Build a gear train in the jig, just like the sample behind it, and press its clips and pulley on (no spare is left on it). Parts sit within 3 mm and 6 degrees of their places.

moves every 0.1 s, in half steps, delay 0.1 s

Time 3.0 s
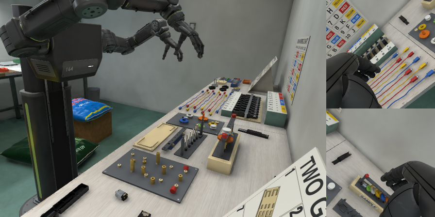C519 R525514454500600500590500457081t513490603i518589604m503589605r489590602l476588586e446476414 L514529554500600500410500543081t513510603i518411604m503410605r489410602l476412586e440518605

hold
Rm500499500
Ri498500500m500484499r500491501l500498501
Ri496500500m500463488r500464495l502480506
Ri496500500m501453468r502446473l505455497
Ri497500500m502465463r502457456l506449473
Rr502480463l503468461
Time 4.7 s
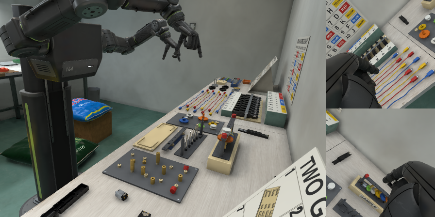C519 R525514454500600500590500457061t513489603i513589604m505536563r492533556l482533551e446476414 L514529554500600500410500543063t513510603i514411604m504459577r491464578l481457583e440518605

Lm500501494l500500488
Lr500500498l500499496
Lm500500497r500500498l500500498
L498500497
L501506494497500500500r500500498e503508498
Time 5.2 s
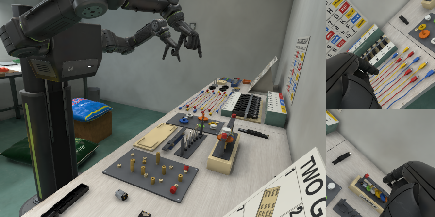C519 R525514454500600500590500457061t513489603i513589604m505536563r492534556l482533550e446476414 L514529554500600500410500543061t513511603i513412604m505464563r491467557l482467551e440518605

L505512489496498501500e508514497
L507516485491498502500e511522495
L510522480490498503500e517526493
L514526472487498502500e520532490
L517532463485498503500e525536487
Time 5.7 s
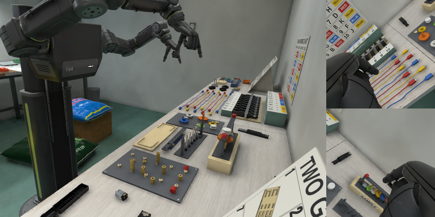C519 R525514454500600500590500457061t513489603i513589604m505536563r492534556l482533550e446476414 L516532551499600496409501542061t513511603i513412604m505464563r491467556l482468550e442521604

L518534454485498503500e531540482
L520536443485500503500e536542478
L523536433484502502500e544544475
L525534422484504502500e549542472
L525532412484504502500e555538467
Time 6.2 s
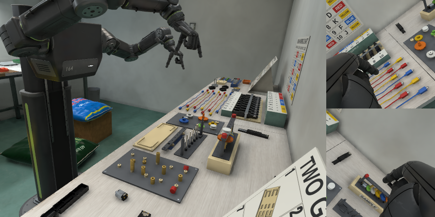C519 R525514454500600500590500457061t513489603i513589604m505536563r492534556l482533550e446475413 L520539541496599486409502542060t513511603i513412604m505464563r491467556l482468550e448528601

L523528403486506501500e560532463
L520524396487508499500e565528460
L519518391490510497500e568520457
L515512389492512496500e571512455
L514508391496512495500e570502453
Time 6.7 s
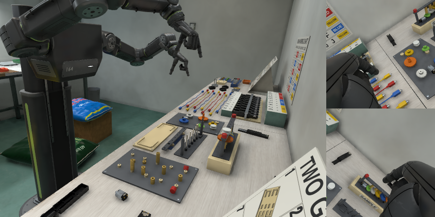C519 R525514454500600500590500457061t513489603i513589604m505536563r492534556l482533550e446476414 L525544523494597478411505545060t513511603i513412604m505464563r491467556l482468550e460534595

L511504393498512494500e568494455
L508502400501512492500e566486454
L507500408505510489500e562476459
L506498416506510488500e556468464
L507496428508508487500e551462468
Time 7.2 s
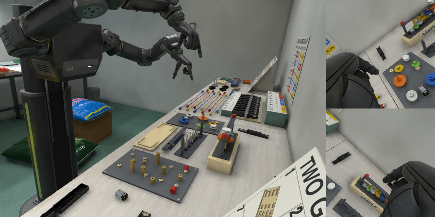C519 R525514454500600500590500457061t513489603i513589604m505536563r492534556l482533550e446476414 L528546503497598480415508552060t513511603i513412604m505464563r491467556l482468550e473532586

L505494439508506487500e543458471
L506496451509504486500e537458476
L506496461509504486500e530458480
L507496470511504487500e525458484
L506496478509502488500e521462487
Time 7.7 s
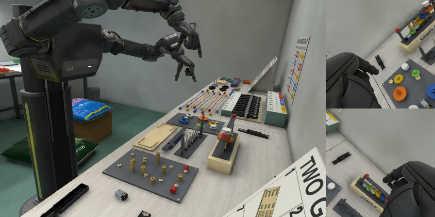C519 R525514454500600500590500457061t513489603i513589604m505536563r492534556l482533550e446475414 L530545493505599486418512556060t513511603i513412604m505464563r491467556l482468550e481525581

L507494485507500490500e516466488
L506496491506500491500e511472492
L505496494505500494500e508478494
L504496495504500495500e506484495
hold
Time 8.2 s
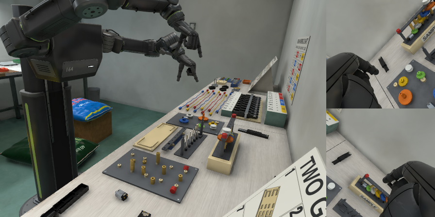C519 R525514454500600500590500457061t513489603i513589604m505536563r492534556l482533550e446476414 L532545491510599491419514557060t513511603i513412604m505464563r491467556l482468550e484518579

hold
L497498500
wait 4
L496498498
L494496499
hold
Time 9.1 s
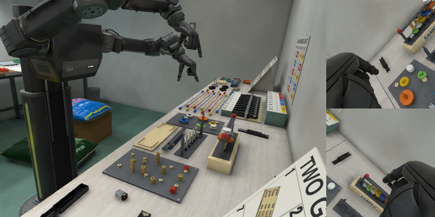C519 R525514454500600500590500457061t513489603i513589604m505536563r492534556l482533550e446476414 L532545490511599492419514557060t513511603i513412604m505464563r491467556l482468550e485517579

hold
L496498498
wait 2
Li500501500
R495502494t500506501i500495501 L500500493t500494501i500506501
R494506485500498500500t500511501i500489501e495494489 L501502484498500497500t500489501i500511501
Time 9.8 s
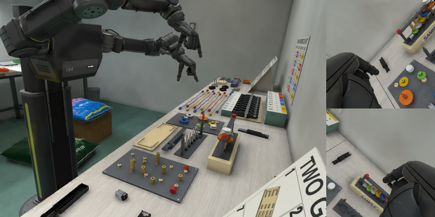C519 R525514454500600500590500457060t513490603i513589604m505536563r492534556l482533550e446476414 L532545490511599492419514557059t513510603i513414605m505464563r491467556l482468550e485517578

R488514467500496500500t500512501i500487501e484486475 L505504469497500492500t500488501i500511500
R482520449500494500500t500513500i500487500e473480460 L508508454495498489500t500487500
R475528429500492500500t500512500i500487500e461476444 L512512439492498486500t500488500i500508499
R469534411500490500500t500512500i500489500e454476434 L514514425488498484500t500488500i500510500
R468538399500488500500t500511500i500490500m500500499r500500499l500500499e452486424 L516518414487498482500t500490500i500510500m500500499r500499499l500499499
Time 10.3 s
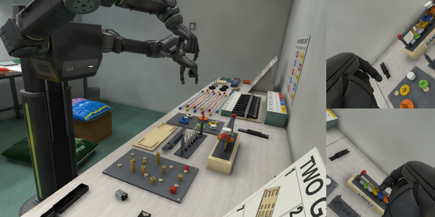C519 R523517446500600500592500460031t513508605i513568605m505536563r492534556l482533550e443473408 L534546483517598489420520556032t513492605i513430605m505464563r491467556l482468550e488519574

R467542395500488500500t499500500i500499500r500500499e452502418 L518520407486498481500t500501500i500501500m500500499
R467544390501488502500t500502500i499500500r501500500e452518414 L518520403486498478500t500498500i500501500m501500500
R467544390501488502500t501510498i501489498r500500499e452534411 L518520400485498476500t501491499i501512498m500500499
R467544390500488500500t500501500i500499500m500500501r500500501e452542414 L518518400485498476500t502476494i503526493m500500497r500500498l501500498
R467548395500488500500t500499500i500502500e452544421 L518518400485498476500t500498500i500501500m499500500r500500501l501501501
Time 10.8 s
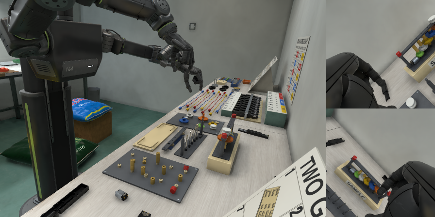C519 R518525426500600500595500468016t513519604i513558605m505536562r492534555l482533550e433473392 L539550465529594481422535553016t513482604i514442605m505463562r492466555l482467549e494526562

R473558403500486500500r500500501 L521522403485498476500t499508501i498489502r500500501l500500501
R482572414500486500500 L521526407483498477500m500500502
R489584428500486500500 L526532414483498477500
R496592441500488500500 L529536421483500477500
R500588453500488500500 L528536430486500478500
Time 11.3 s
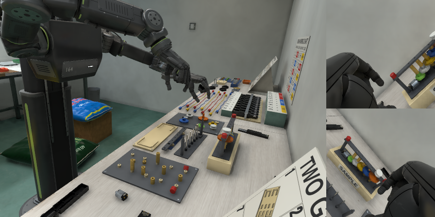C519 R514538409500600500597500477022t513515604i513563605m505536563r492534556l482533550e425482379 L544555447542586473428550548022t513485604i513437605m505464562r492466556l482467550e496535547

R503576463500490500500 L525536442489500481500
R503558473 L515528457492500486500
R501540482 L509520471493500490500
R498522491500498500500 L504512485495500494500
R498510497
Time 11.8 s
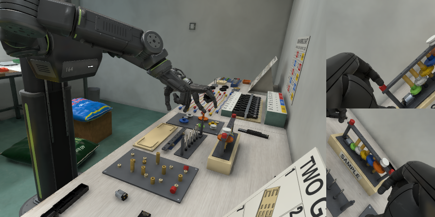C519 R515551402500600500598500482022t513515604i513563605m505536563r492534556l482533550e425490375 L549560437551580467434560544023t513485604i513437605m505464562r492466556l482467550e495542537

hold
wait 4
L500498503
R497496502
hold
hold
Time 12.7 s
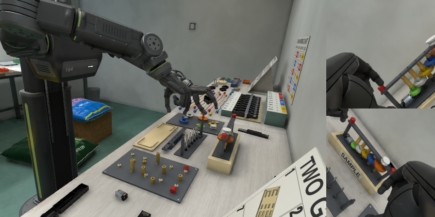C519 R515552402500600500598500482022t513515604i513563605m505536563r492534556l482533550e425491375 L549561436552579467434561544023t513485604i513437605m505464562r492466556l482467550e494543536

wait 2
R498500501
R498502501 L498498504501500502500
R501506502 L498498504504500505500
R503508500 L496498505505500506500
R504512502 L496498505507502510500
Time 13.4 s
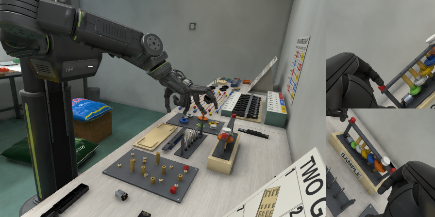C519 R515552402500600500598500482022t513515604i513563605m505536563r492534556l482533550e425491375 L549561437551580467433560544023t513485604i513437605m505464562r492466556l482467550e495543536

R507516502 L496500505509504513500
R508518504 L496500508512504516500
R510520503 L495500511513504518500e513468501
R510524503 L495500511514504519500
R511526505 L494500512515504521500
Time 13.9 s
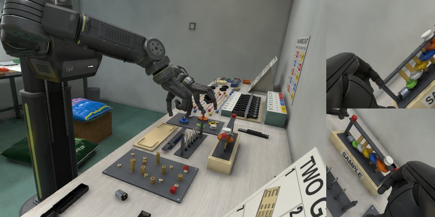C519 R517556402500600500598500482022t513515604i513563605m505536563r492534556l482533550e427493376 L548562438542586472429551549023t513485604i513437605m505464562r492466556l482467550e496539536

R512528503 L494500512517504523500
R514526502499500498500 L494500512517504523500
R512528503 L495502514518506524500
R510530503 L495500514518506524500
R510530503 L494500512518506524500
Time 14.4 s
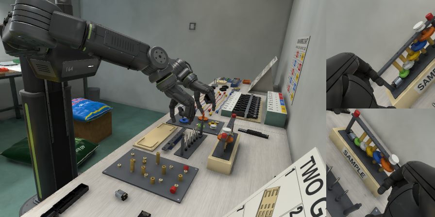C519 R520561403500600500598500482022t513515604i513563605m505536563r492534556l482533550e430496377 L547562441528594481424534556023t513485604i513437605m505464562r492466556l482467550e498534536

R508530504 L494500512518504521500
R507530502 L494502512518504521500
R505530504 L494502512517504523500
R502530503 L495502511517504523500
R501530502 L494502509517506523500
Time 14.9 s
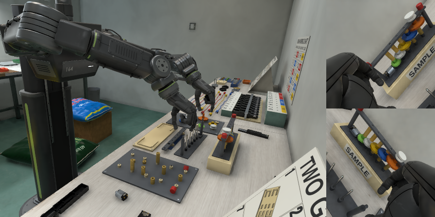C519 R522567403500600500598500482022t513515604i513563605m505536563r492534556l482533550e432499379 L546563443513599491422516561023t513485604i513437605m505464562r492466556l482467550e500529534

R500528500 L494508509514504519500
R497530500 L494518509512504516500
R497530500 L496532508508502511500
R497528500 L498544507
R497526500 L500550503e497514492
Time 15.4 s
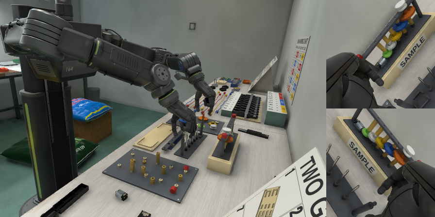C519 R522573403500600500598500482022t513515604i513563605m505536563r492534556l482533550e433502379 L545567445501600499423502564023t513485604i513437605m505464562r492466556l482467550e500527532

R497524500e508510507 L500550503
R497520500 L498544501
R497514500 L498536501
R496508501 L498526501500500500500
R497506502 L497518500
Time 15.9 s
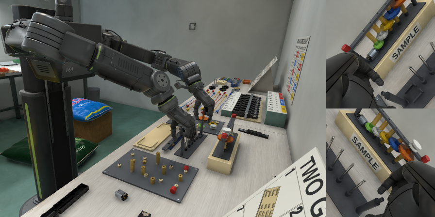C519 R522578403500600500598500482022t513515604i513563605m505536563r492534556l482533550e434504380 L545576445501600500423501564023t513485604i513437605m505464562r492466556l482467550e500531531

hold
hold
hold
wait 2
R497498502t500503500i500498500 L496498501t500497500i500503500
Rt500505500i500496500 Lt500494500i500505500
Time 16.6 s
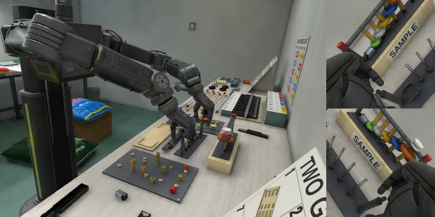C519 R522578403500600500598500482022t513515604i513563605m505536563r492534556l482533550e434505380 L545578445500600500423500564023t513485604i513437605m505464562r492466556l482467550e499532531

Rt500505500i500496500 Li500505500
Rt500504500i500496500 Lt500495500i500506500
Rt500504500i500496500 Lt500496500i500506500
Rt500504500i500496500 Lt500496500i500506500
Rt500504500i500496500 Lt500496500i500506500
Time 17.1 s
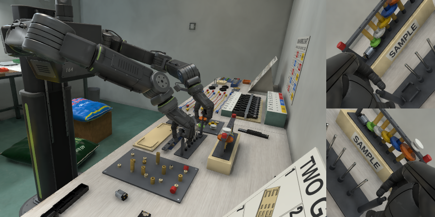C519 R522578403500600500598500482013t513522604i513558605m505536563r492534556l482533550e434505380 L545578445500600500423500564011t513478604i513445606m505464562r492466556l482467550e499532531

Rt500504500i500496500 Lt500496500i501506500
Rt500504500i500496500 Lt500496500i501506500
Rt500504500i500496500 Lt500496500i501506500
Rt500504500i500496500 Lt500496500i501506500
Rt500504500i500495500 Lt500497499i500505498
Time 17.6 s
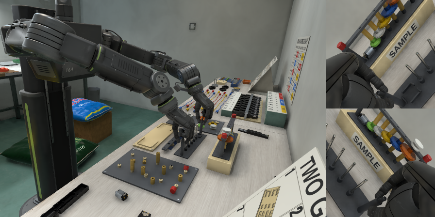C519 R522578403500600500598500482004t513528604i513552605m505536563r492534556l482533550e434505380 L545577445500600500423500564003t513473605i514452606m505464562r492466556l482467550e499532531

Rt499504500i500495500 Lt501489496i502512495m500500499r500500498l501500499
Rt500501500i500499500 Lt502481493i503518491m500500497l501500498
Rt500508497i501492497m500500499r500500499 Lt502479491i504520490r500500497
Rt502516493i503484493m500500497r500500497l501501498 Lt502479492m500500497l500500498
Rt502520491i504480491 Lm500500497r500500498l500500498
Rm500500497l501500498 Lt503482494i503517493r500500498
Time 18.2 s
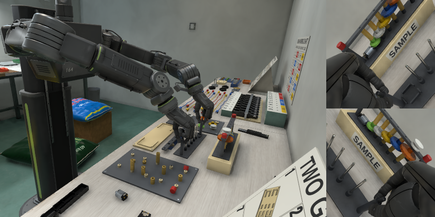C519 R522578403500600500598500482000t513530604i513549605m505537562r492534555l482533549e434505380 L545578445500600500423500564000t512472604i514455605m505463559r492466553l482467548e499532531

Rm500500497r500500498l500500498 Lt502488496i502510496m500500497r500500498l501500498
Rr500500498l500500498 Lt502490497i501509497r500500498
Rm500500497r500500498l500500498 Lt502491497m500500498r500500498l500500498
Lm500500498r500500498
Rm500500497r500500498l500500498 Li502510496r500499498l500500498
hold
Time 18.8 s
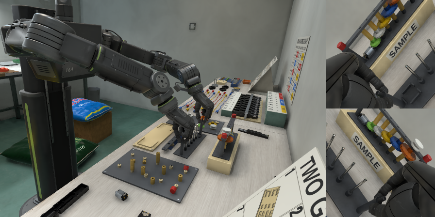C519 R522578403500600500598500482000t513531604i513549605m505537556r492533551l482533545e434505380 L545577445500600500423500564001t512472604i513454606m505463554r492466549l482467544e499532531

Lm500499499r500499499l500499499
R496494501m500500498r500501498l500501499 L497494502
R496490501 L496490501
R496484501 L496484501i501509497m500500499r500499499l500499500
R497480502 L497478500
R497474502m500501499r499501499l500501499 L497474500
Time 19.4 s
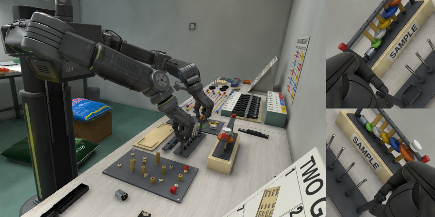C519 R521577403500600500598500482000t513531604i513549605m505537553r492534548l482534543e434504380 L545576445500600500423500564002t513472604i514454606m505462553r492465548l482465543e499531531

R497470502 L496470501
R496466501 L494466502
R490466503500498500500 L489466505
R482470506 L482468509
R472478509 L472476513
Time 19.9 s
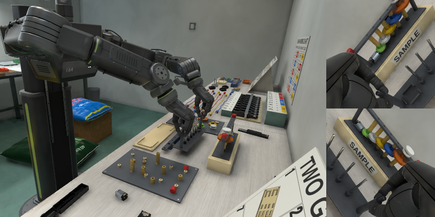C519 R521572404500600500598500482000t513531604i513549605m505538552r491535547l482535542e433501379 L544571445500600500423500564002t512472604i514454606m505462552r492464547l482465543e500529532

R464486512500498500500 L465484516500498500500
R458492514 L457492516
R456496515500498500500 L453498517501496502500t502489497i502511496
R456498518 L451500518t502487496i502513495e498498524
R455500516500496500500 L450500520t502485495i502515494
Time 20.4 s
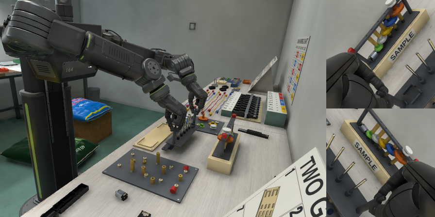C519 R514569406501600500599499484000t513531604i513549605m505538552r491535547l482535542e429499376 L537569448500600500422500563002t513472604i514454606m505462552r492464547l482465543e500529536

R455500516 L451500521500498500500t502483494i503517493
R455498516501496502500 L452498523500498500500t503481493i504518492
R455498516 L452498523t503479492i504520490
R455498516 L452498523501496502500e498492521
R455498516500498500500 L451500521e500482520
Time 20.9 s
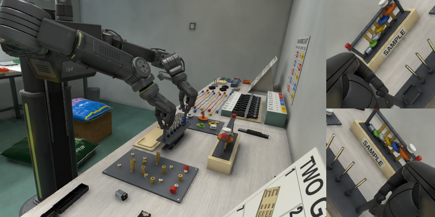C519 R506569409500600500599500486000t513531604i513549605m505538552r491535547l482535542e424498373 L528568452501600500421501562001t513472604i514455605m505462552r492464547l482465543e499529541

R456498518500498500500 L452502523e501480519
R454498519 L453500520500498500500e501478519
R454498519500498503500 L453500520500498500500e503476515
R453498517498496501500 L451498518e503470515
R455500516 L451498518501498502500e504468512
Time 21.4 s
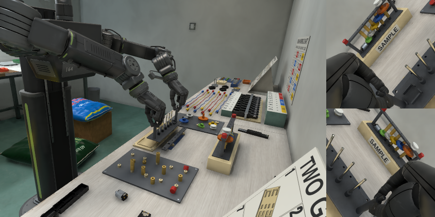C519 R498569412500600500599500487000t513531604i513549605m505538552r491535547l482535542e420497370 L519569455501600500420501560001t513472604i514455605m505462552r492464547l482465543e499526546

R459506515 L457502516501498502500e503472508
R467510512501498502500 L463508514e502478503
R477516509 L475514511e501484502
R488520507t500512496i502486495r500501500 L485518506e502490499
R494520505t500509497i502489496 L492520503500498500500t502481493i503517492e500496497
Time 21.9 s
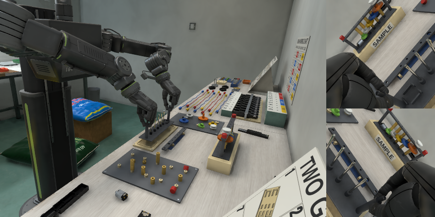C519 R491571415500600500599500489000t513531604i513549605m505538552r491535547l482535542e417498368 L512570458500600500420500559000t513472604i514455605m505462552r492464547l482465543e499521548

R497518502 L497518502t502487496i502511496r499499499
R498514501t500510497 L498514501t501490497i501508497
R497510500 L498510501
Lt501491497
Rt500509497i501491497
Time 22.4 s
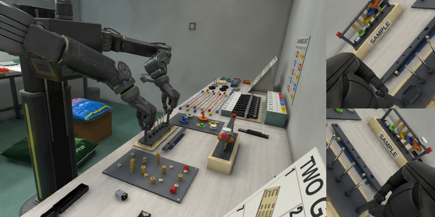C519 R491574415499600500599501489001t513530604i514549605m505538552r491536547l482535542e418500368 L512573458500600500419500559001t513472604i513454606m505462552r491464547l482465543e499521548

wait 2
R500500500 L500500500
R502502499 L502500499
R503504500 L502502499
R502504499 L500504500
R500506500 L498506501
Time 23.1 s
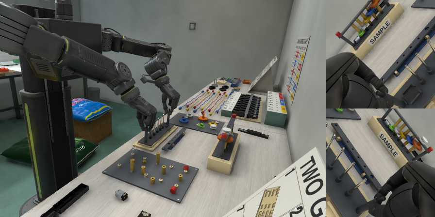C519 R491575415499600500599501489001t513530604i513549605m505538552r491536547l482535542e418500368 L512574458500600500419500559001t513472604i514454606m505462552r491464547l482465543e499521547

R497506500 L498506501
R497508500 L498508501
R498498501t500510497i502488496 L498498501
Rt500511496i502487495 Lt502489497i502510496
hold
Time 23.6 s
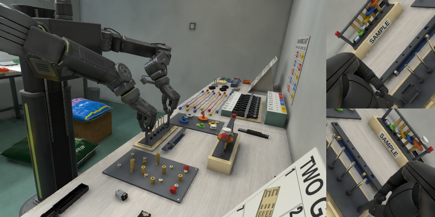C519 R491575415500600500599500489000t513531604i513549605m505538552r491536547l482535542e419501368 L512575458500600500419500559001t513472604i514454606m505462552r491464547l482465543e499522547

hold
Rt501512496
hold
R497500500t501509497i502491497 Lt501490497i501509497
R497502500 L498502501
R497504500 L498504501
R497506500i501491497 L498506501
R497508500t500510497i501490496 L498508501
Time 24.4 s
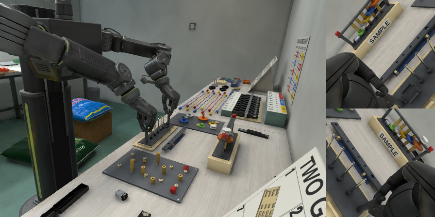C519 R491575414500600500599500489001t513530604i514549605m505538552r491536547l482535542e418501368 L512575458500600500419500559001t513472604i514454606m505462552r491464547l482465543e499522547

R498510501t500512496i501488495 L498510501t501488496i502512495
R500500500t501514495i503485494 L500498500t502485495i503515494
R500498500t501515494i503484493 L500498500
Ri503484494 Li501515493
Lt501491497i498509496
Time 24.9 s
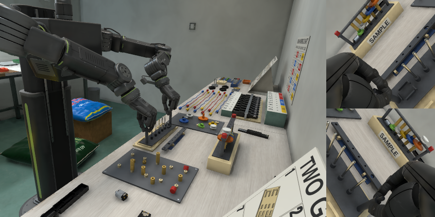C519 R492576414500600500599500489000t514531604i514548605m505538552r491536547l482535542e419501368 L512575458500600500419500559000t513464602i519462603m505462552r491464547l482465543e499522547

Li497506497
hold
Rt501515494i500483492 Lt502493497i499508496
L498498497t502507503i497493503m500501507r501502506l501502505
Rt501513495i497485493 L495498494t503506503i499494503m500501510r501503509l501502507
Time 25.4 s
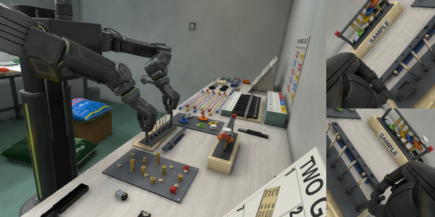C519 R492575414500600500599500489000t513534603i521544604m505538552r491536547l482535542e418501368 L512575458500600500419500559000t510462602i516464603m505463553r491464547l482465543e499522547

Rt501504499i494500500 L494498492t503508503i499491503
Rt502503499i495500500 Lt503511501i498487501
Rt503495503i496505503m500499510r500498508l501498508 L498498501t501513500i497482500
Rt503497503i498503502 Lt500511500
Rt504498503i499501502 Lt500507500i499490499
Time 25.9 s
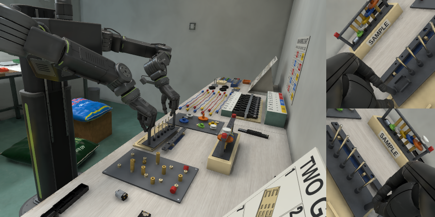C519 R492575414499600500599501489000t509536603i514544604m505537557r492534551l482534546e419501368 L512574457500600500419500559011t512477605i513445606m505463562r492467556l482467550e500522546

Rt502502501i500497500 L500500503
Rt502504499i501495499
Rt502510496i502490496m500500498r500500498l500500498
R498498501t502513495i502487495m500500497 L497496502
R498494504r500500498 L497490502
R498484504t502511496i502489496m500500497r500500498l501500498 L495482504
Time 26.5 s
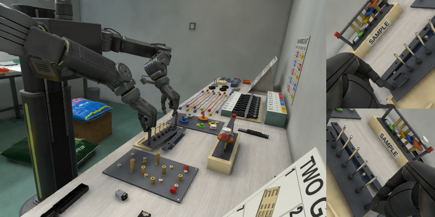C519 R492575414500600500599500489000t512536604i514543605m505537560r491534554l482533549e419501368 L512575457500600500419500559018t512482605i513439605m505463562r492467556l482467550e499522547

R498476504r500500498 L494474502
R498470504m500500497r500500498l500500498 L496470501
R498468501r500500498l500500498 L497466500
R499468498m500500498r500500498l500500498 L503466498e505476496
R500468497m500500498r500500498 L509468496i500501500e505470494
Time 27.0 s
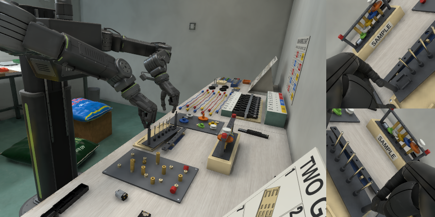C519 R492571415500600500599500489000t511536604i514543605m505537556r492534551l482533546e418498368 L511570457500600500419500559018t512482605i513439605m505463562r492467556l482467550e500520547

R502470496m500500498r500501498l500500498 L515472494e506468491
R502470493m500501498r500501498l500501498 L517476493e505470489
R502478493 L515482494
R502484493r500501499 L511486495
Rl500501499 L508492497
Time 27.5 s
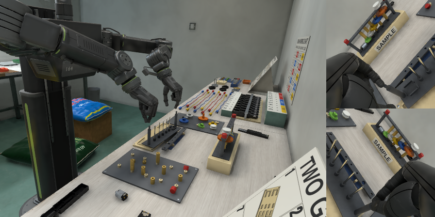C519 R492566414500600500599500489000t511536604i514543605m505538553r492535548l482534543e417495368 L514565456500600500419500559018t512482605i513440605m505463562r492467556l482467550e501515546

Rr500501499
L500498500
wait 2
Li500499500
Lt500503500i500495501m500500504
R498498501 Lt500512502i502486502m499496520
